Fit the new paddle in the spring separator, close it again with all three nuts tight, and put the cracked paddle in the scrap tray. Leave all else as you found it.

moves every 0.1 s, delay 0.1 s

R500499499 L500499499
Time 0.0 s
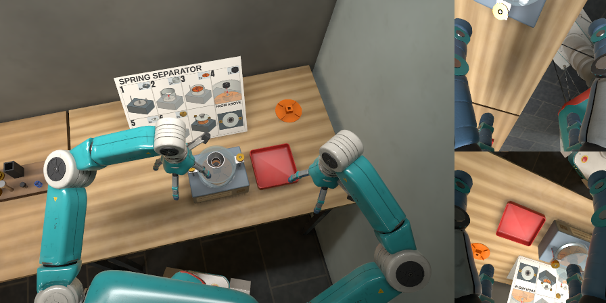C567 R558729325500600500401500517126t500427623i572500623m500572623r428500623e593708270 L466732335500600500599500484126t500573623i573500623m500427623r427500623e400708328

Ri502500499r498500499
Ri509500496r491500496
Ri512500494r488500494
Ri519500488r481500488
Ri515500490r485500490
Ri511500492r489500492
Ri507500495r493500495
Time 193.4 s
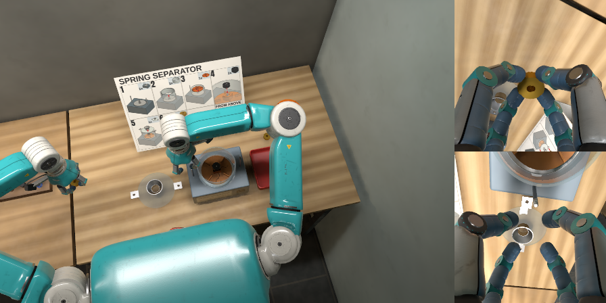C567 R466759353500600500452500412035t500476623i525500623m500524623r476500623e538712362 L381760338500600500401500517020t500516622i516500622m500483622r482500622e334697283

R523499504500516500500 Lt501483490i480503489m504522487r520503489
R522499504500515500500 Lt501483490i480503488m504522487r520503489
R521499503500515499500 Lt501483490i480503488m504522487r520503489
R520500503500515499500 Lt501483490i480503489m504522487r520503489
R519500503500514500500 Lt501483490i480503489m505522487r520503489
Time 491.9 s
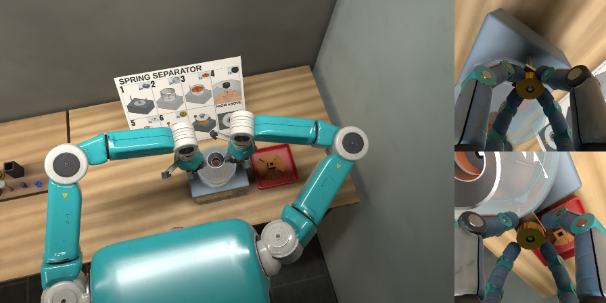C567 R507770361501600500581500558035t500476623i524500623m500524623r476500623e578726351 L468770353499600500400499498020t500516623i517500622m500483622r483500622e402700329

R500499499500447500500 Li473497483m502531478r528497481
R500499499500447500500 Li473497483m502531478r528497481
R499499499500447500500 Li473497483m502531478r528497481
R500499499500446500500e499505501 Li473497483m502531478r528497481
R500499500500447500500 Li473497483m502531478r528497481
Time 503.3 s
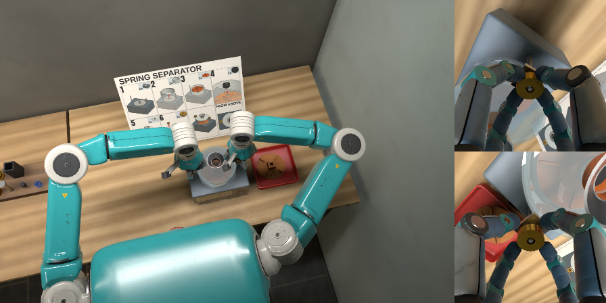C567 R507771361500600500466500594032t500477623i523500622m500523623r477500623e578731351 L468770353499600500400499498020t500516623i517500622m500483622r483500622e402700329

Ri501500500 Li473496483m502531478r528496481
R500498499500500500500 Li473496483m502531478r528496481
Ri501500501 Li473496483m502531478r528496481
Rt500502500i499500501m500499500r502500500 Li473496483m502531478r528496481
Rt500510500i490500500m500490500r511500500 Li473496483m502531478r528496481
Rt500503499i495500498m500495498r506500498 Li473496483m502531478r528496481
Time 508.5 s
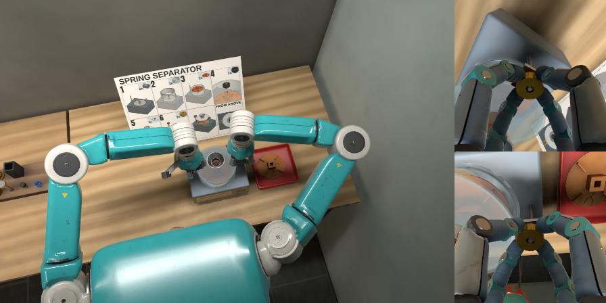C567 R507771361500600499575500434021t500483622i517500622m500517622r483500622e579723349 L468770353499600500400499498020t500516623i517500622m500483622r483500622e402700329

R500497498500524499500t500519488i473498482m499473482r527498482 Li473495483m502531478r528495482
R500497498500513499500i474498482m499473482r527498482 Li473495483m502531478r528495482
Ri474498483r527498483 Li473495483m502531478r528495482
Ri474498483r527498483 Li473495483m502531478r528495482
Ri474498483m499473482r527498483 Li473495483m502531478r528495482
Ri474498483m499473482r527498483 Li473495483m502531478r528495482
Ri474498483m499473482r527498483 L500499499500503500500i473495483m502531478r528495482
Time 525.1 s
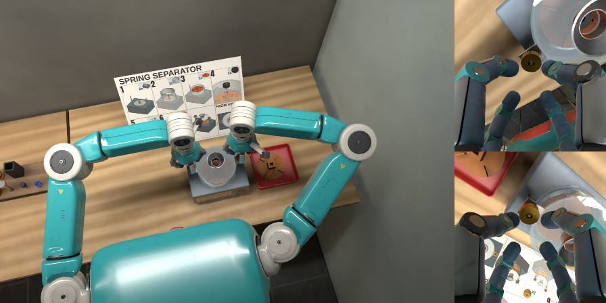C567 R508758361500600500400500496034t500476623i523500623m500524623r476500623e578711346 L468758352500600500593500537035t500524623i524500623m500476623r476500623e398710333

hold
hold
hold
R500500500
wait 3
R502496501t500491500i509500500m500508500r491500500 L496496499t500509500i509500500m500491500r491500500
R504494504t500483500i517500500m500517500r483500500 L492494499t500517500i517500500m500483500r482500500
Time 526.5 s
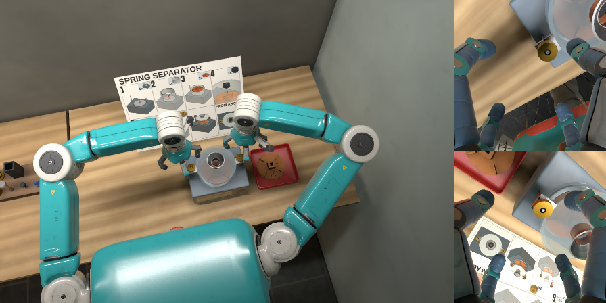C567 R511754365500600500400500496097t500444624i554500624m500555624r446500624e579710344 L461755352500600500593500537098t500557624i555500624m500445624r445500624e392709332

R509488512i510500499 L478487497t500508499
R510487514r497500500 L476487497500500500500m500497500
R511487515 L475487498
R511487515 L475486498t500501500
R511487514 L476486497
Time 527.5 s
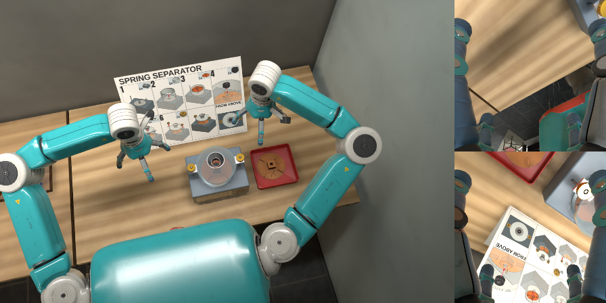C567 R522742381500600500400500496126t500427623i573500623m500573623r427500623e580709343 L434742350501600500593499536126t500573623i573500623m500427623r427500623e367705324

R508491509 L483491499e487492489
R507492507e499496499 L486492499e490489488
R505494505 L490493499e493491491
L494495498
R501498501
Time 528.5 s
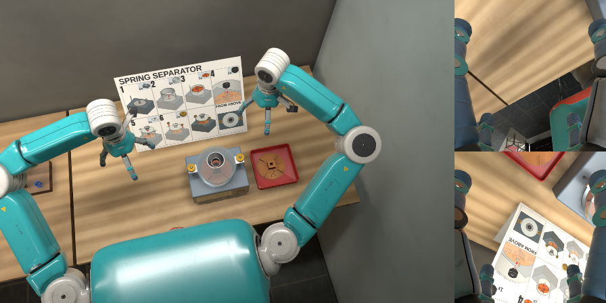C567 R526738386500600500400500496126t500427623i573500623m500573623r427500623e579708343 L426738350500600500593500536126t500573623i573500623m500427623r427500623e362701320

hold
hold
hold
hold
hold
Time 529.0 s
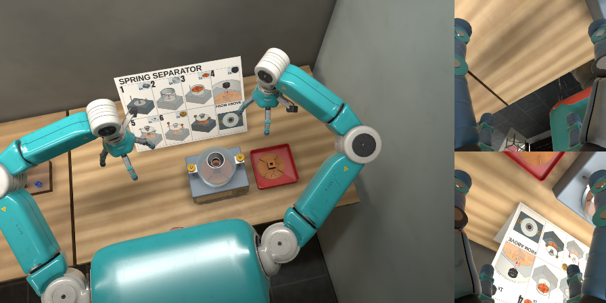C567 R525738386500600500400500496126t500427623i573500623m500573623r427500623e579708343 L426738350500600500593500536126t500573623i573500623m500427623r427500623e362701320

done
